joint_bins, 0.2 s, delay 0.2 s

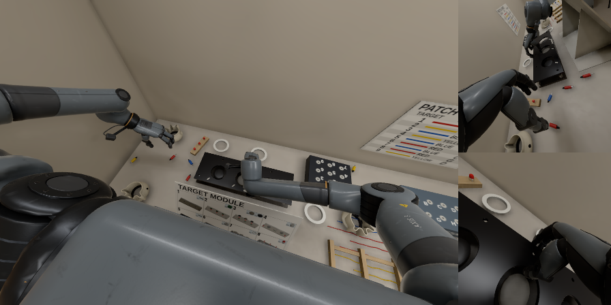R joints 50 28 -96 95 9 -68 106, 481 42 69, -1 2 -100, 100 2 0, 48, tips 17 14 124, 26 78 125, 6 78 124, -14 43 56. L joints 37 103 -69 103 145 -46 -91, 411 434 192, 0 0 -100, -36 93 0, 70, tips 17 -4 124, 27 -90 125, 6 -90 125, -13 -40 66. Torso joints 813. Base. Head 17 57. Camera 118 21 754, 52 16 -84, 29 -96 0

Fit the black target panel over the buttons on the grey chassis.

128 127 128 127 128 129 128 89 128 128 128 128 128 128 128 128 128 128 128 128 128 128 128 128 128 128 128 185 128 128 128 128 128 128 128 128 128 128 128 128 128 128 128 128 128 128
